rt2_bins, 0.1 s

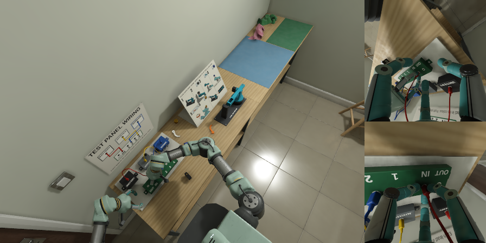R 567 -41 877, 16 32 -93, 40 84 36, 17, tips 0 -21 147, 13 6 149, -12 6 149. L 526 110 953, -9 -36 -93, 24 90 -37, 60, tips 0 38 147, 33 -19 147, -33 -19 147. Base. Camera 122 7 2069, 40 -35 -85, -76 -64 -10

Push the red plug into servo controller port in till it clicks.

0 128 128 128 128 128 128 253 128 128 128 127 127 128 129 127 128 128 128 128 128 128 128 147 128 128 128 128 128 128 128 128 128 128 128 128
